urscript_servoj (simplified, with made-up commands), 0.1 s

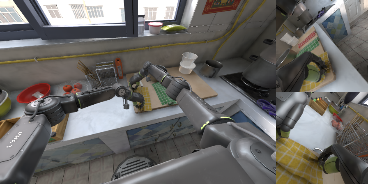R joints 69 14 -61 29 97 -72 -78, 626 -134 49, 0 0 -100, 16 99 0, 0, tips 18 47 121, 23 59 125, 6 55 123, -10 43 56, -22 42 51. L joints 75 10 -98 78 95 -41 -28, 447 -121 50, 0 -3 -100, -2 100 -3, 0, tips 18 -43 123, 25 -56 125, 9 -55 125, -10 -43 56, -22 -42 51. Torso joints 422. Base. Head -15 48. Camera 101 -21 610, 64 -17 -75, -26 -97 0
right: servoj([1.1975, 0.2436, -1.0689, 0.4987, 1.6854, -1.2485, -1.3670])
right: rq_move(255)
right: set_thumb([0.018, 0.047, 0.121])
right: set_index([0.023, 0.059, 0.125])
right: set_middle([0.006, 0.055, 0.123])
right: set_ring([-0.010, 0.043, 0.056])
right: set_little([-0.022, 0.042, 0.051])
left: servoj([1.3043, 0.1662, -1.7109, 1.3540, 1.6539, -0.7097, -0.4923])
left: rq_move(255)
left: set_thumb([0.018, -0.043, 0.123])
left: set_index([0.025, -0.056, 0.125])
left: set_middle([0.009, -0.055, 0.125])
left: set_ring([-0.010, -0.043, 0.056])
left: set_little([-0.022, -0.042, 0.051])
set_torso([0.422])
set_base([0.000, 0.000, 0.0000])
set_head([-0.2621, 0.8373])

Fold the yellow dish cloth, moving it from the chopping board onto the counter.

right: servoj([1.2047, 0.2720, -1.0675, 0.5657, 1.6773, -1.2623, -1.3175])
right: set_thumb([0.019, 0.070, 0.108])
right: set_index([0.020, 0.042, 0.118])
right: set_middle([0.006, 0.044, 0.118])
right: set_little([-0.021, 0.041, 0.051])
left: servoj([1.3315, 0.1769, -1.7005, 1.3882, 1.6505, -0.7279, -0.4608])
left: set_thumb([0.020, -0.071, 0.107])
left: set_index([0.021, -0.041, 0.118])
left: set_middle([0.005, -0.040, 0.117])
left: set_little([-0.021, -0.041, 0.051])
set_head([-0.2642, 0.8367])
